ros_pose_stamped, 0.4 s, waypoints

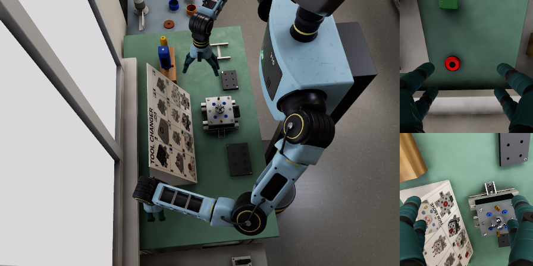R 301 -233 1031, 3 13 -99, -98 20 0, 112, tips 19 -66 131, 19 66 131, -19 66 131, -19 -66 131. L 497 294 971, -1 -1 -100, 2 100 -1, 79, tips 19 47 131, 19 -49 131, -19 -48 131, -19 48 131. Base. Camera 340 538 2106, -1 -41 -91, -100 8 -2
right_pose: {position: {x: 0.3008, y: -0.2334, z: 1.0305}, orientation: {x: -0.631, y: 0.773, z: 0.043, w: 0.054}}
right_gripper: {position: 0.1117}
right_thumb: {thumb_x: 0.0187, thumb_y: -0.0661, thumb_z: 0.1313}
right_index: {index_x: 0.0186, index_y: 0.0660, index_z: 0.1313}
right_middle: {middle_x: -0.0186, middle_y: 0.0662, middle_z: 0.1309}
right_ring: {ring_x: -0.0186, ring_y: -0.0660, ring_z: 0.1315}
left_pose: {position: {x: 0.4972, y: 0.2939, z: 0.9706}, orientation: {x: -0.012, y: -1.000, z: 0.003, w: 0.004}}
left_gripper: {position: 0.0792}
left_thumb: {thumb_x: 0.0186, thumb_y: 0.0469, thumb_z: 0.1309}
left_index: {index_x: 0.0186, index_y: -0.0486, index_z: 0.1311}
left_middle: {middle_x: -0.0186, middle_y: -0.0481, middle_z: 0.1311}
left_ring: {ring_x: -0.0186, ring_y: 0.0479, ring_z: 0.1310}
base: {forward: 0.0000, left: 0.0000, turn_left: 0.000}

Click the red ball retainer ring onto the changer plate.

right_pose: {position: {x: 0.3007, y: -0.2334, z: 1.0305}, orientation: {x: -0.631, y: 0.773, z: 0.043, w: 0.054}}
right_thumb: {thumb_x: 0.0187, thumb_y: -0.0665, thumb_z: 0.1313}
right_index: {index_x: 0.0186, index_y: 0.0663, index_z: 0.1312}
right_middle: {middle_x: -0.0186, middle_y: 0.0657, middle_z: 0.1314}
right_ring: {ring_x: -0.0186, ring_y: -0.0663, ring_z: 0.1314}
left_pose: {position: {x: 0.5101, y: 0.2702, z: 0.9286}, orientation: {x: -0.012, y: -1.000, z: 0.001, w: 0.001}}
left_gripper: {position: 0.0492}
left_thumb: {thumb_x: 0.0186, thumb_y: 0.0322, thumb_z: 0.1309}
left_index: {index_x: 0.0186, index_y: -0.0336, index_z: 0.1311}
left_middle: {middle_x: -0.0186, middle_y: -0.0336, middle_z: 0.1312}
left_ring: {ring_x: -0.0186, ring_y: 0.0333, ring_z: 0.1311}
